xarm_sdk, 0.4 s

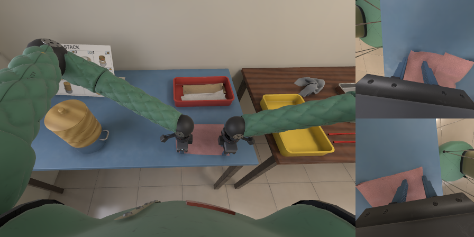R 455 -230 20, 0 0 -100, -100 2 0, 38. L 463 -22 20, 0 0 -100, 100 -2 0, 38. Base. Head 0 55. Camera 135 -3 753, 57 0 -82, 0 -100 0
right.set_servo_cartesian([455.4, -229.9, 19.8, 179.9, 0.2, -91.3])
right.set_gripper_position(292)
left.set_servo_cartesian([463.2, -22.5, 19.8, 179.9, 0.1, 88.6])
left.set_gripper_position(291)
base.move(0.0, 0.0, 0.0)
head.move(0.1, 54.9)

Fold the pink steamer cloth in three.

right.set_servo_cartesian([455.0, -230.9, 10.3, 180.0, 0.2, -91.2])
left.set_servo_cartesian([462.6, -22.7, 11.4, 179.9, 0.1, 88.6])
